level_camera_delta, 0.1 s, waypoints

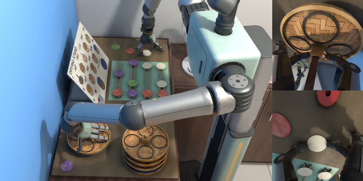R 97 1316 1644, 1 100 1, 91 -1 42, 46, tips 0 -34 131, 23 93 137, 0 30 132, -23 93 137. L -189 1265 982, 19 86 47, -98 15 12, 39, tips 0 30 129, 23 -93 137, 0 -27 130, -23 -93 137. Camera 1332, 2 71 71, 100 -2 0

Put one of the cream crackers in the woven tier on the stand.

R500503500499500502485t500503500i500494503m500497499r500494503 L501499501500500500503t500502500i500490492m500497500r500495495
